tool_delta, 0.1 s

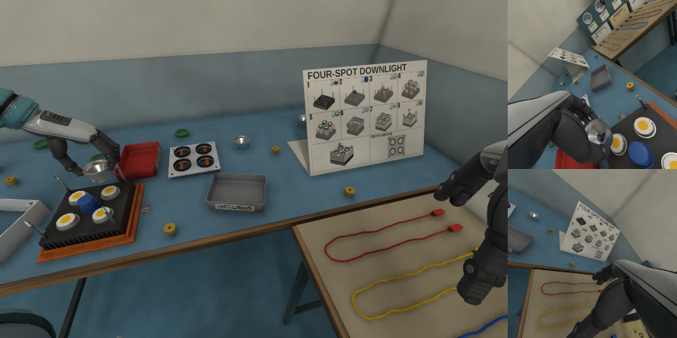R 208 188 116, 0 100 0, 46 0 89, 96, tips 15 -12 123, 21 106 124, 4 106 125. L -357 308 356, 0 100 0, -93 0 -37, 46, tips 15 -15 124, 22 -75 125, 4 -77 125. Base. Camera 439, 0 66 75, 100 0 0

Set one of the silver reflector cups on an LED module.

R500500500 L501504524500500505485t500488499i500506499m500505499 B500500500
